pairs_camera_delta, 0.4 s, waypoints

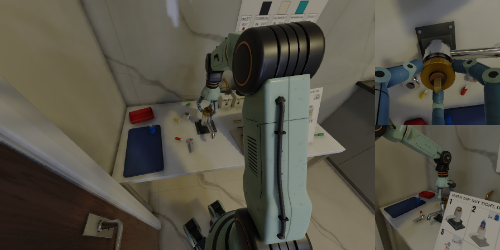R 113 -83 730, 0 67 75, -50 64 -58, 48, tips 0 -32 147, 27 17 147, -28 17 147. Base. Camera 632, 0 -67 -74

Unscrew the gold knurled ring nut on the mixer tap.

position x=+0 y=+0 z=+0 rotation rx=-0.4 ry=+26.2 rz=+29.0 grip=+14 thumb thumb_x=+0 thumb_y=-7 thumb_z=+0 index index_x=+6 index_y=+3 index_z=+0 middle middle_x=-6 middle_y=+2 middle_z=-1 | base forward=+0 left=+0 turn_left=+0.0
